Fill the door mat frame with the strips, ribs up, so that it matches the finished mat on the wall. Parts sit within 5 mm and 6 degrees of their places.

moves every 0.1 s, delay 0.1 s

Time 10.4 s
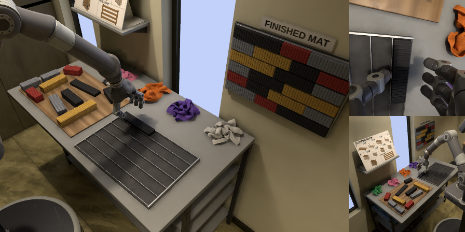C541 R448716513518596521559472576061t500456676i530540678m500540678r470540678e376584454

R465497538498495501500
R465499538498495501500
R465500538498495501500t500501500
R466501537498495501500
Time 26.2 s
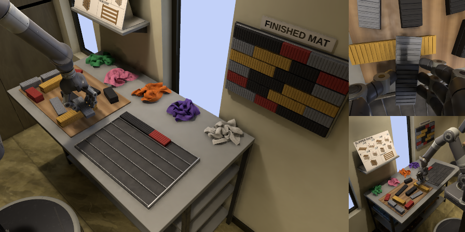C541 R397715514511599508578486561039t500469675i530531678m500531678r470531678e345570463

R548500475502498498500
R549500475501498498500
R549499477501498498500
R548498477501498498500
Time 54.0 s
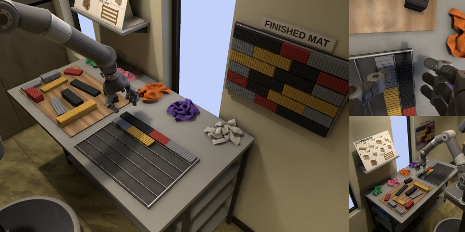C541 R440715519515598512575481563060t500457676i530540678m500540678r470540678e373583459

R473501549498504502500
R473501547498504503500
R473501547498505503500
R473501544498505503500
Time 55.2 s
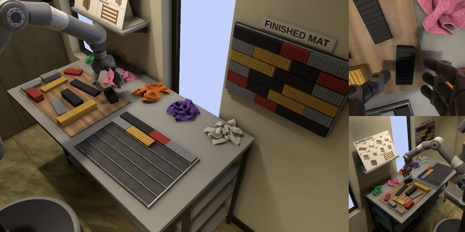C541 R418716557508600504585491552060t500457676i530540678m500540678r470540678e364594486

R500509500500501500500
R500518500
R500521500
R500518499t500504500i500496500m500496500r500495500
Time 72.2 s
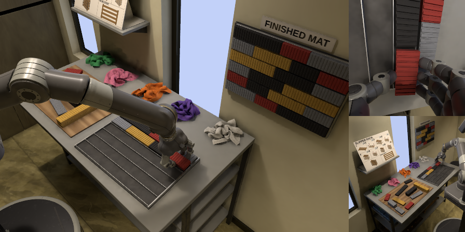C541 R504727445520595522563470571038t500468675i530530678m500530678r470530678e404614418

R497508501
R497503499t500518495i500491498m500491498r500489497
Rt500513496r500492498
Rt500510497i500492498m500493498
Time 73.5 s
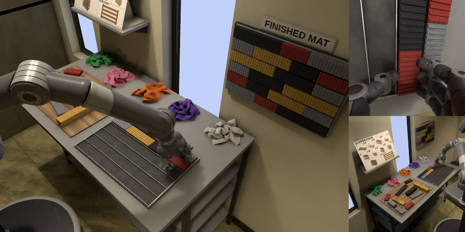C541 R503731445520595522563470571035t500472674i530530678m500530678r470530678e404615417

Rt500484501m500509500
Rt500489501i500509500r500508500
Rt500492501i500508500r500507500
R501499501t500494501i500508501r500507501
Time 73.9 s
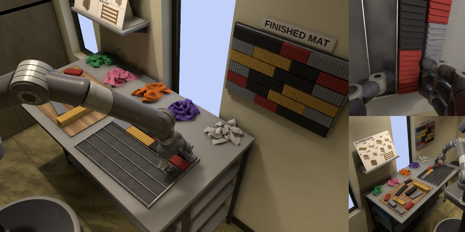C541 R503730445520595522563470571055t500461675i530536677m500539678r470536677e404615417

R500494500i500504500
R498485500500501500500t500495501i500500501r500501500
R494473503500505501500t500500501i500498500r500499500e490480501
R486469510499509501500t500502500
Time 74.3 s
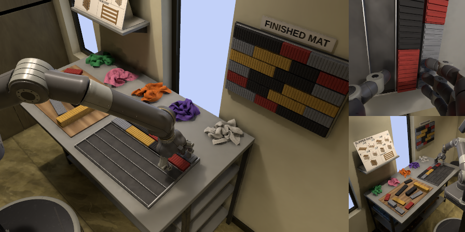C541 R503727445521595522564470571061t500455676i530542678m500540678r470542678e403613418

R474474519499513501500r500499500
R464482527499515502500
R459490530498516503500
R458496530498516503500
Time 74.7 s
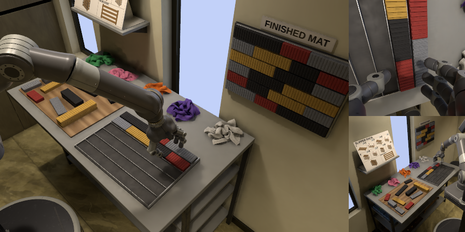C541 R493716453523596517576472558060t500457676i530541678m500540678r470541678e395598424

R458498530498515502500
R458498530499515502500
R456499530499516503500
R455500529499516503500
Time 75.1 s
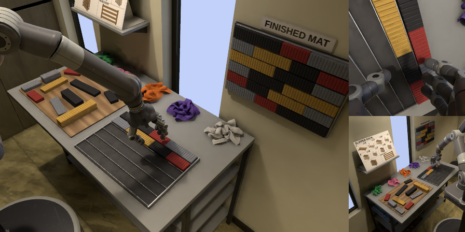C541 R474714466523597510589475538060t500457676i530541678m500540678r470541678e383586438

R456500529499516503500
R457500529499516503500
R457502529499516503500
R457502529499515503500
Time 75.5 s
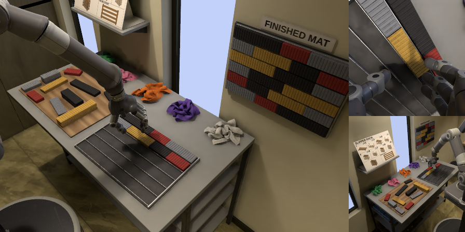C541 R454714479521598504597478515060t500457676i530541678m500540678r470541678e372579451

R457499529499515503500
R458498529500516503500
R457500530500516502500
R456501530500516503500
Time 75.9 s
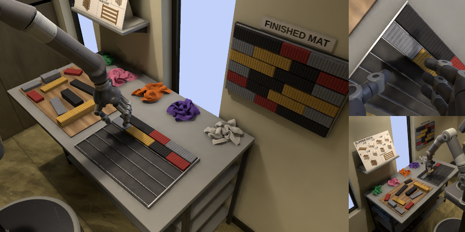C541 R435714492518598499598482491060t500457676i530541678m500540678r470541678e360576462

R455499530500516503500
R456499529500515502500
R456499528500515502500
R457499527501516503500
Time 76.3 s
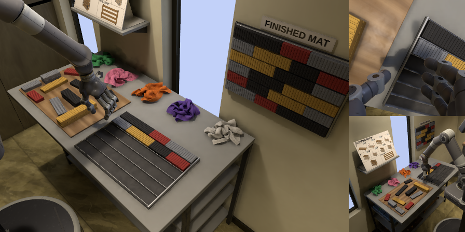C541 R416714505514599495593485467060t500457676i530541678m500540678r470541678e349574470

R458500527501516503500
R460502527501515502500
R465503525501515502500
R473503520501514502500
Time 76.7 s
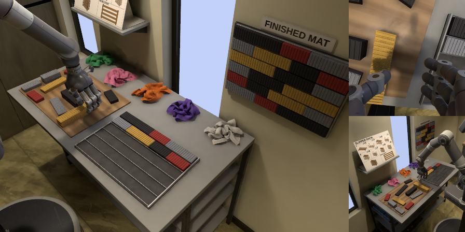C541 R397714517510599493583488445060t500457676i530541678m500540678r470541678e339574475

R482502513501511502500
R489502507501507501500
R495501502
hold
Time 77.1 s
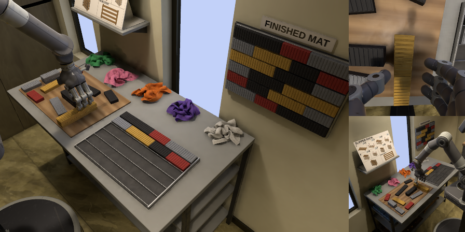C541 R388716524507600493572491431060t500457676i530541678m500540678r470541678e335575478

R500500500
hold
R500500500
hold
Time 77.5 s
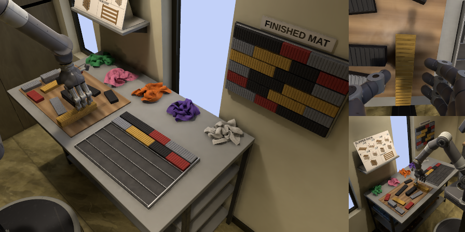C541 R387716524506600493572491431060t500457676i530541678m500540678r470541678e335575478

R497500496
R493500492
R492503491
R492507492
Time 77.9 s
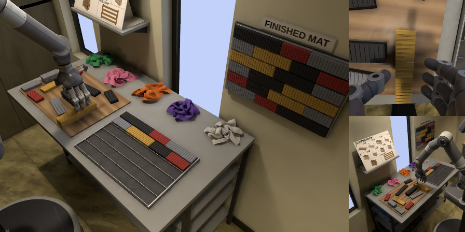C541 R385716522506600494572491431060t500457676i530541678m500540678r470541678e335574477

R495513496
R498517498
R499517499
R500513500t500503500i500498500m500498500r500497500
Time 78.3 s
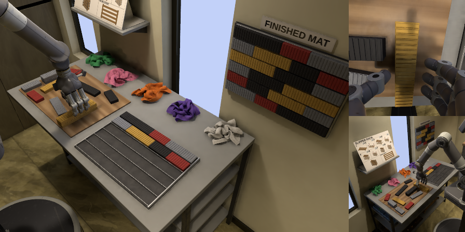C541 R383722520506600493572491431060t500457676i530541678m500540678r470541678e335575479

R500508500t500511500i500489500m500489500r500489500
R500504500t500512500i500488500m500488500r500488500
R500502500t500504500i500498500m500499500r500498500
Rt500508498i500497499m500497499r500496499
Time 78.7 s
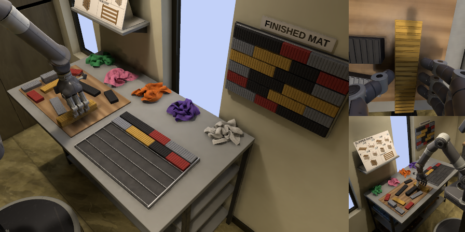C541 R383725520506600493572491431042t500465676i530531678m500531678r470532678e336577482

Rt500516495i500493498m500493498r500493498
Rt500524492i500487497m500487497r500487497
hold
R500497499t500522493i500488497m500487497r500487497
R500493499
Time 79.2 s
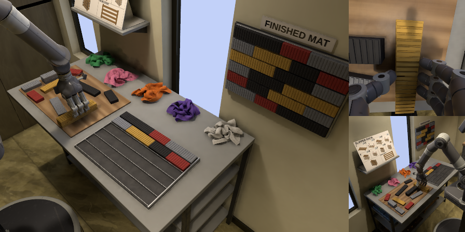C541 R383726520506600494572491431039t500468675i530531677m500531677r470531678e336577482

R500487500
R501482500500499500500
R507481496500496500500
R515483491499492500500
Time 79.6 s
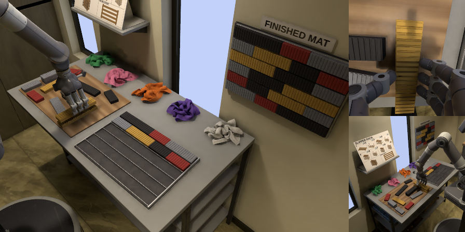C541 R384720520506600494572491431039t500468675i530531677m500531677r470531678e335575479

R521488487499487499500
R524493487499483498500
R524497486498482498500
R524498485498482498500
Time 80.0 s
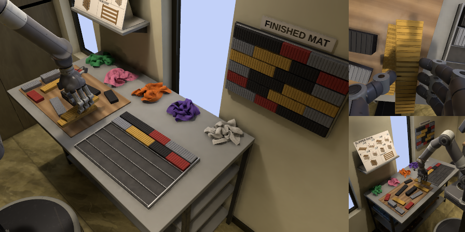C541 R392715515509599494584489447039t500468675i530531677m500531677r470531678e337572473

R524499485499481497500
R524500485500481497500
R524500484499482497500
R525501484499482498500
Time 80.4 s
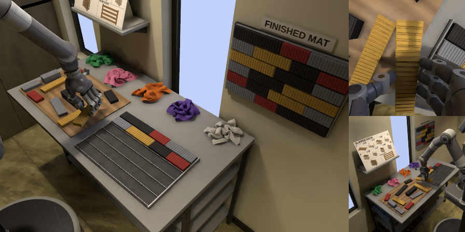C541 R403715508514599496595485473039t500468675i530531677m500531677r470531678e342572469

R525500485500481498500
R526499485500481497500
R525499485501482497500
R524499485501482497500
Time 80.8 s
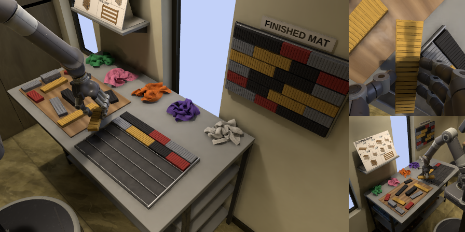C541 R414715502519598500598481502039t500468675i530531677m500531677r470531678e348571464

R525499485501482497500
R525500485501481498500
R525503484501481498500
R525505483501482497500
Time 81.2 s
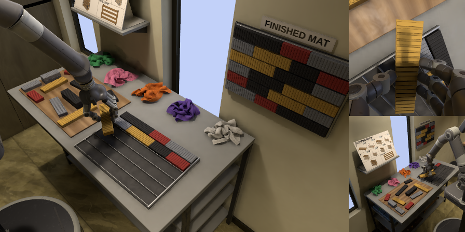C541 R425715495521597507593478530039t500468675i530531677m500531677r470531678e356572456

R523507484501482497500
R522510485502481498500
R519512487502482498500
R516511489502483498500
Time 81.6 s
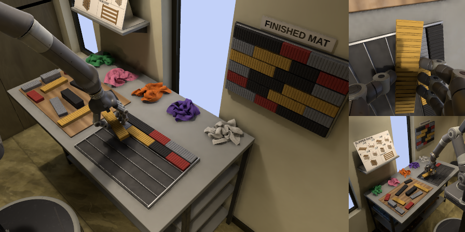C541 R435719488522596515579474555039t500468675i530531677m500531677r470531678e367575446

R510508493502486499500
R507506496501489499500
R503503498501494499500
hold
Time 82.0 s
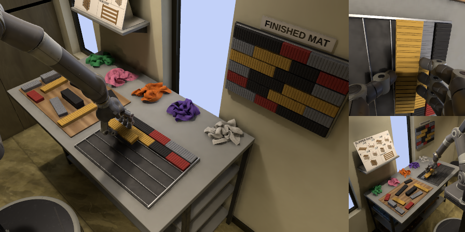C541 R441723485520596521564471571039t500468675i530531677m500531677r470531678e375579437

hold
R500500500
hold
R500507500
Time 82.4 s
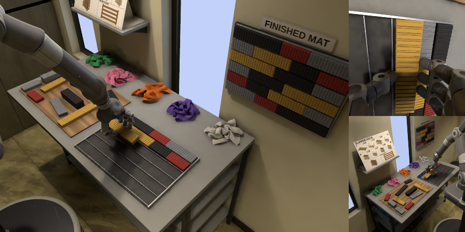C541 R441723485520595522563470571039t500468675i530531677m500531677r470531678e376579435

R500516500
R500518501
R499514501
R496507501
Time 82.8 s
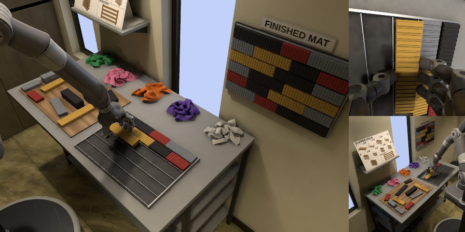C541 R441729485520596522564470571039t500468675i530531677m500531677r470531678e379582437

R495502501
R496500501
R498500500
hold
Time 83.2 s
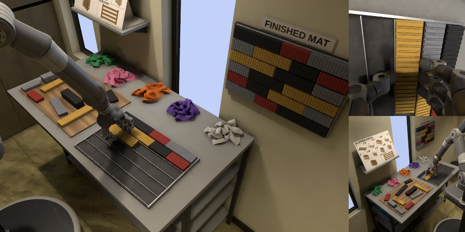C541 R439730486520595522563470571039t500468675i530531677m500531678r470531678e380583438

hold
R499501500t500513496i500493498m500492498r500492498
Rt500502500i500499500m500499500r500499500
Rt500499500i500501500m500501500r500501500
Rt500497500i500502500m500502500r500502500
R500501500t500497500i500503500m500503500r500503500
Rt500493500i500506500m500506500r500506500
Rt500490500i500507500m500507500r500509500
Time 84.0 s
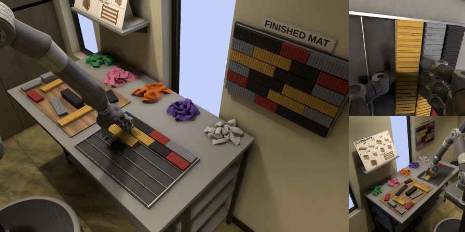C541 R439731486520595522564470571044t500466675i530533678m500534678r470533678e380583438

Rt500488501r500507500
Rt500488501r500503500
R499499500t500488501
R499493499t500488501
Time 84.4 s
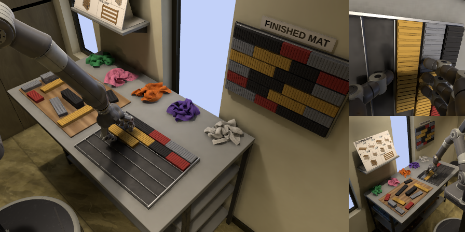C541 R439730486520595522564470571055t500462675i530540678m500540678r470541678e380583438

R498484501t500490501
R496473504500500500500t500500501
R488469511499500501500t500505500
R477473522498500502500t500506500
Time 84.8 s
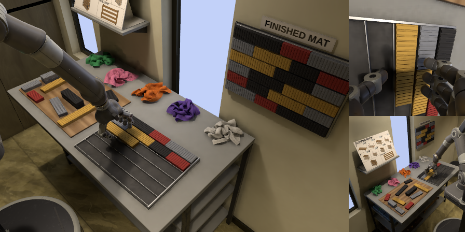C541 R438723486520596522564470571066t500451676i530540678m500540678r470541678e375578437

R467481531497500502500
R462490534497501502500
R460496535497501503500
R460500535t500501500
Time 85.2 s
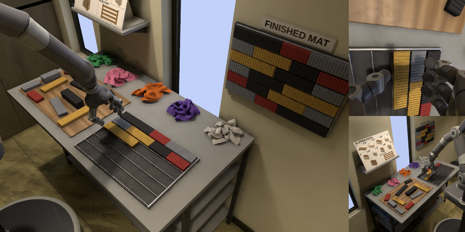C541 R425715499518597519565474572061t500456676i530540678m500540678r470541678e363572445

R461500535498500502500
R460500535497501503500
R460499536
R460499537498500502500e487502519
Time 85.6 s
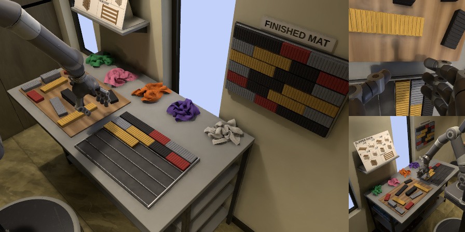C541 R407714514514598515566480572060t500457676i530540678m500540678r470541678e355571456

R460499537498500502500
R461500536498501502500
R460501535497501503500
R461501536498500503500
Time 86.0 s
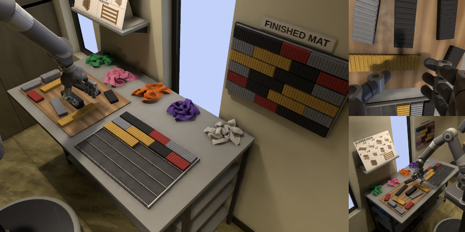C541 R389714531511599511568484572060t500457676i530540678m500540678r470541678e349572465

R465502533498500502500
R470504528498500502500
R476503522499500502500
R484502514499501502500
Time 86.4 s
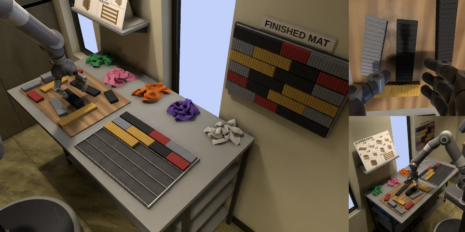C541 R373715545508599507569489572060t500457676i530540678m500540678r470541678e345575475

R491501508
hold
R500500501
hold
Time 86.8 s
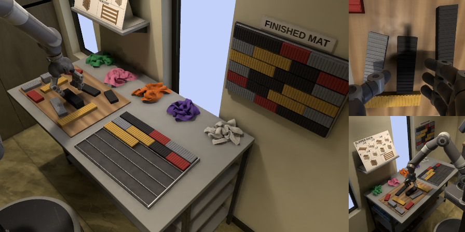C541 R369716550507600506570491571060t500457676i530540678m500540678r470541678e344577478

hold
R501508500
R502517500
R501519500
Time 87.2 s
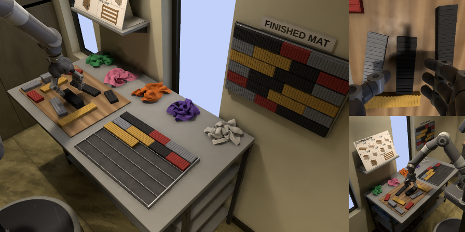C541 R369717550506600506570491571060t500457676i530540678m500540678r470541678e344578479

R500516500t500504500i500496500m500496500r500496500
R500510499t500512500i500488500m500488500r500488500
R501506499t500512500
Rt500503499i500499500m500499500r500499500
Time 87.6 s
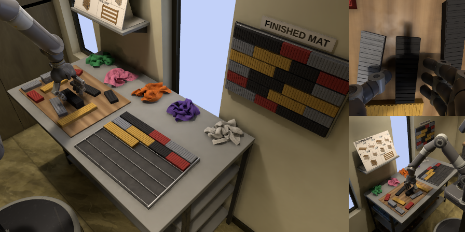C541 R369725550506600506569491571053t500460676i530536678m500537678r470537678e346581482

Rt500510497i500496499m500496499r500496499
Rt500518495i500492498m500491498r500492498
Rt500524492i500487497m500487497r500487497
R500499500t500522493
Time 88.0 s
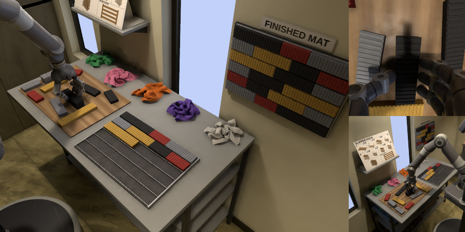C541 R369725550506600506569491571040t500468675i530531678m500531678r470531678e346581483

R500494500t500522493i500487497m500487497r500487497
R501487499
R507479493
R515476486500499499500
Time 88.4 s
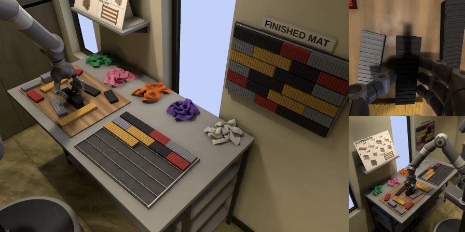C541 R370722550506600507570491571038t500469675i530530678m500531678r470531678e346580481

R526481477501499499500
R535490470501500499500
R539496467501500499500
R538499465501499499500
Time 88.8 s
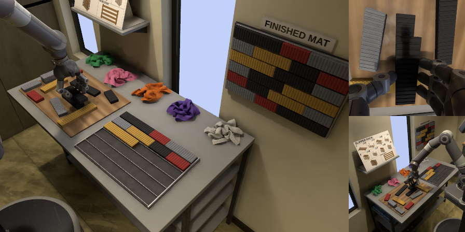C541 R380715540508599508569489572038t500469675i530530678m500531678r470531678e347574471

R538500465502500498500
R538501466502500498500
R538501467
R538501466501500499500
